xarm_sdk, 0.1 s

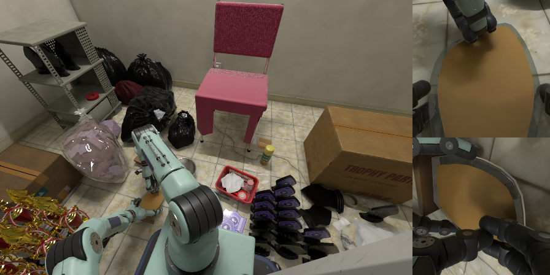R 437 -455 61, -36 55 -76, 13 -77 -62, 0, tips 0 3 167, 15 6 174, -15 11 175. L 443 -367 28, -1 -59 -81, -100 4 -2, 134, tips 0 83 176, 15 -75 178, -15 -70 178. Camera -10 -76 1096, 17 -65 -74, -97 -26 0
right.set_servo_cartesian([436.5, -454.7, 60.7, -140.6, 11.6, 19.3])
right.set_gripper_position(0)
right.move_thumb(0.0, 3.0, 166.7)
right.move_index(15.2, 6.5, 174.0)
right.move_middle(-15.2, 10.5, 174.6)
left.set_servo_cartesian([442.6, -367.2, 28.4, -178.8, -36.2, -92.8])
left.set_gripper_position(746)
left.move_thumb(0.0, 83.4, 176.2)
left.move_index(15.2, -75.1, 178.5)
left.move_middle(-15.2, -70.5, 178.0)

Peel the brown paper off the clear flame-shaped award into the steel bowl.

right.set_servo_cartesian([436.6, -454.8, 59.4, -142.1, 11.3, 19.5])
right.set_gripper_position(278)
right.move_thumb(0.0, -41.0, 166.7)
right.move_index(15.2, 39.5, 168.0)
right.move_middle(-15.2, 34.5, 160.6)
left.set_servo_cartesian([441.6, -366.5, 22.4, -180.1, -36.0, -92.0])
left.set_gripper_position(665)
left.move_thumb(0.0, 45.7, 180.1)
left.move_index(15.2, -51.4, 181.5)
left.move_middle(-15.2, -46.0, 179.3)
